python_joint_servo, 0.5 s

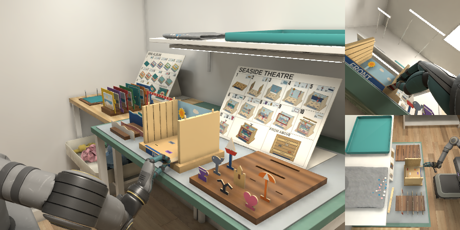R joints 58 91 45 110 -71 -84 -33, 551 27 40, 97 22 -10, 10 2 99, 0, tips 14 37 103, 17 48 106, 4 48 105. Torso joints 473. Base. Camera 99 -663 445, 55 78 -29, 81 -58 -2
arm.servo_j([1.018, 1.592, 0.793, 1.913, -1.242, -1.462, -0.580])
arm.gripper.move(0.000)
arm.move_thumb(0.014, 0.037, 0.103)
arm.move_index(0.017, 0.048, 0.106)
arm.move_middle(0.004, 0.048, 0.105)
torso.move(0.473)
base.move(0.000, 0.000, 0.000)

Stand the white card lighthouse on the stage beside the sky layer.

arm.servo_j([1.034, 1.556, 0.818, 1.959, -1.217, -1.448, -0.595])
arm.move_thumb(0.011, 0.038, 0.104)
arm.move_index(0.018, 0.046, 0.106)
arm.move_middle(0.002, 0.047, 0.104)
